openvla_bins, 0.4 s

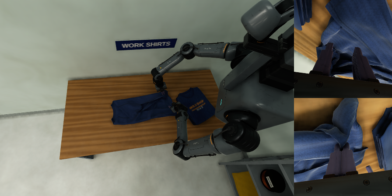R 155 -49 1334, 29 54 79, 94 -33 -12, 4. L 234 70 1305, -21 -9 97, -76 64 -11, 39. Base. Camera 1271, 8 -44 -89

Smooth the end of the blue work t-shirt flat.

127 125 125 129 130 127 9 124 125 133 124 123 167 118 128 128 128
